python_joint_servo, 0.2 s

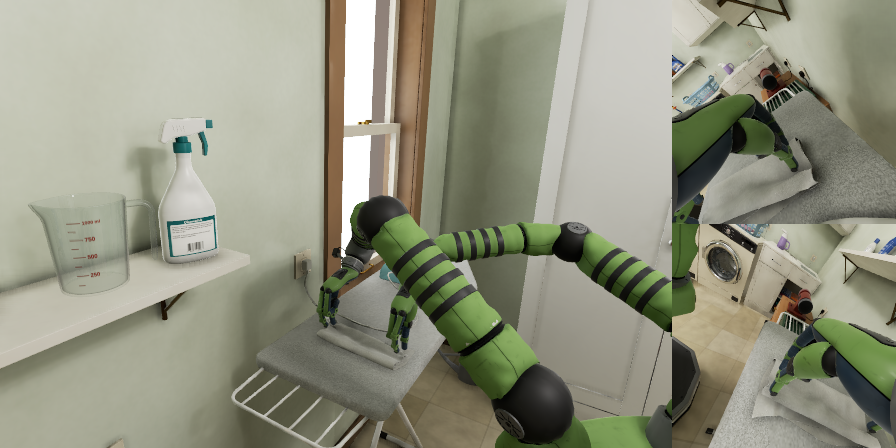R joints -16 73 53 74 -23 58 -66, 431 311 921, -11 9 -99, -63 76 14, 8, tips 17 25 146, 15 62 144, 6 34 82. L joints 19 39 19 85 -62 102 148, 585 461 921, -12 11 -99, 63 -76 -16, 7, tips 17 -25 147, 15 -62 144, 6 -33 81. Torso joints 406. Camera -413 670 1487, 94 -21 -27, -21 -98 1
right.servo_j([-0.279, 1.278, 0.926, 1.300, -0.408, 1.006, -1.156])
right.gripper.move(0.008)
right.move_thumb(0.017, 0.025, 0.146)
right.move_index(0.015, 0.062, 0.144)
right.move_middle(0.006, 0.034, 0.082)
left.servo_j([0.335, 0.687, 0.336, 1.477, -1.074, 1.772, 2.586])
left.gripper.move(0.007)
left.move_thumb(0.017, -0.025, 0.147)
left.move_index(0.015, -0.062, 0.144)
left.move_middle(0.006, -0.033, 0.081)
torso.move(0.406)

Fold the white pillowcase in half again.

right.servo_j([-0.263, 1.303, 0.930, 1.313, -0.404, 0.980, -1.175])
right.gripper.move(0.007)
right.move_thumb(0.016, 0.019, 0.145)
right.move_index(0.015, 0.062, 0.143)
right.move_middle(0.006, 0.034, 0.083)
left.servo_j([0.305, 0.706, 0.274, 1.489, -1.076, 1.759, 2.594])
left.gripper.move(0.006)
left.move_thumb(0.016, -0.020, 0.145)
left.move_index(0.015, -0.061, 0.143)
left.move_middle(0.006, -0.034, 0.083)
